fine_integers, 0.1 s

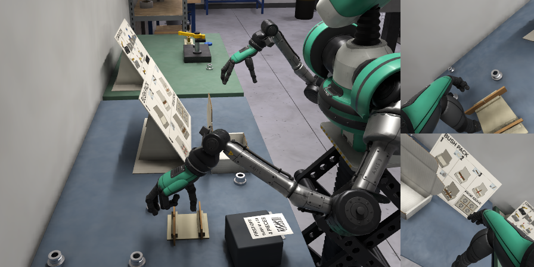R 306 -394 188, 0 0 -100, 100 0 0, 96, tips 15 -12 123, 21 106 124, 4 106 125, -13 107 122, -28 104 102. L 566 235 86, 0 0 -100, -100 1 0, 78, tips 15 1 124, 24 -90 125, 6 -95 125, -10 -40 66, -21 -39 60. Base. Camera 548 1037 717, -5 -88 -47, -100 6 -1
30622,-39355,18771,-22213,-22211,3,9600,1495,-1194,12309,2112,10563,12425,395,10617,12531,-1255,10666,12163,-2815,10434,10224,56594,23485,8616,22091,-22322,-31,7812,1518,69,12436,2373,-9030,12518,587,-9455,12528,-997,-4038,6620,-2095,-3894,6012,0,0,0

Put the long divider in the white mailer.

30627,-39365,18765,-22214,-22212,3,9600,1493,-1193,12310,2112,10562,12425,394,10616,12531,-1256,10666,12164,-2816,10434,10224,56677,23406,7172,22099,-22321,-19,5653,1523,-1190,12435,2378,-7789,12525,587,-8248,12529,-1005,-4034,6623,-2061,-3900,6001,-4,-19,-2
